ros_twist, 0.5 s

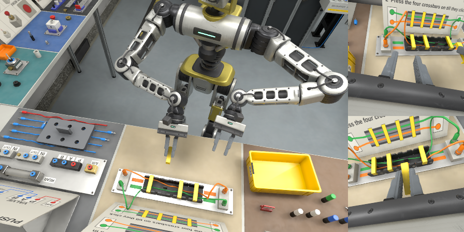R 554 42 129, 74 19 -64, 25 -97 0, 15. L 471 213 151, 83 2 -56, 2 -100 0, 34. Base. Camera 879 194 877, -54 -23 -81, -42 91 2

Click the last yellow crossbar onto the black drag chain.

right_twist: {linear: {x: 0.166, y: 0.044, z: -0.090}, angular: {x: 0.00, y: 0.00, z: 0.00}}
right_gripper: {position: 0.000}
left_twist: {linear: {x: 0.000, y: 0.000, z: 0.000}, angular: {x: 0.00, y: 0.00, z: 0.00}}
left_gripper: {position: 0.034}
cmd_vel: {linear: {x: 0.000, y: 0.000}, angular: {z: 0.000}}
